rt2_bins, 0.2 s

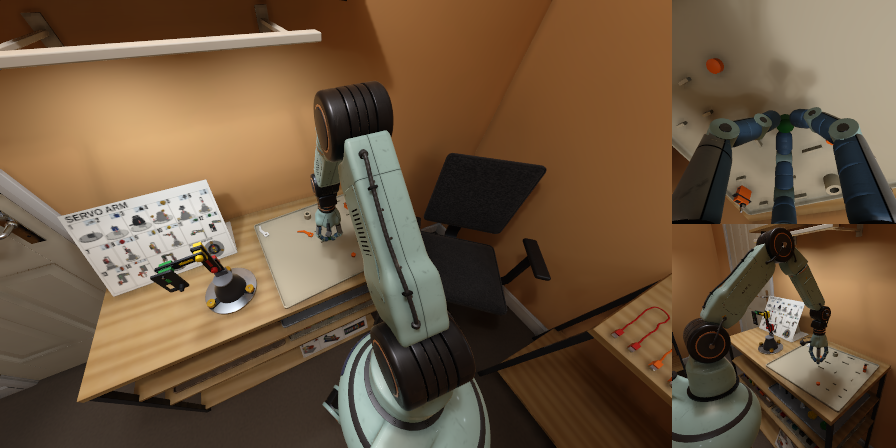R 406 -239 874, -5 -1 -100, 96 27 -5, 13, tips 0 -13 146, 13 8 146, -13 8 146. Base. Head -48 48. Camera 22 151 1553, 45 -50 -74, -74 -67 0

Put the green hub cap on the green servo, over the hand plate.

0 119 145 125 129 140 151 255 128 128 128 128 128 128 128 128 128 128 128 128 128 128
